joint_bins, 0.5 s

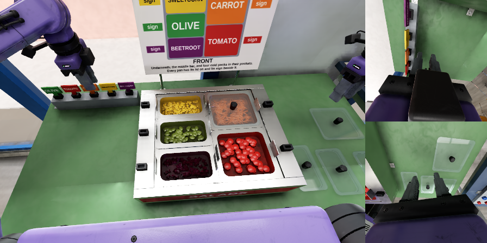R joints 137 82 53 91 44 137 -58, 429 -520 964, -14 -2 -99, 23 -97 -1, 40. L joints 109 53 82 95 -38 -119 -8, 527 258 972, 1 0 -100, -100 0 -1, 21. Torso joints 660. Base. Head -4 58. Camera 119 -5 1362, 53 -4 -85, -7 -100 0

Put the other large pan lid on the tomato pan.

95 119 123 66 155 87 141 108 128 128 128 128 128 128 128 57 128 128 128 128 128 128
